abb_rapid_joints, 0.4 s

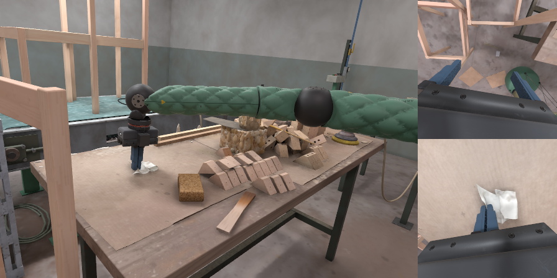R joints 90 -11 -94 37 -85 84 -126, 964 269 764, 1 7 -100, -10 -99 -7, 2. L joints -53 87 73 104 93 -110 11, 559 736 950, 0 0 -100, 0 -100 0, 110. Torso joints 450. Camera 260 685 1125, 66 -68 -31, -70 -71 8
T_ROB_R: MoveAbsJ [90.2,-11.3,-93.7,37.2,-84.9,84.0,-125.8], vmax, fine, tool0;
T_ROB_R: g_MoveTo 2.0;
T_ROB_L: MoveAbsJ [-53.0,86.8,73.3,103.6,92.7,-109.7,11.3], vmax, fine, tool0;
T_ROB_L: g_MoveTo 110.0;
Set_torso [449.8];

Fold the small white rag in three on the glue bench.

T_ROB_R: MoveAbsJ [85.9,2.2,-85.2,55.0,-79.6,66.6,-125.0], vmax, fine, tool0;
T_ROB_R: g_MoveTo 0.0;
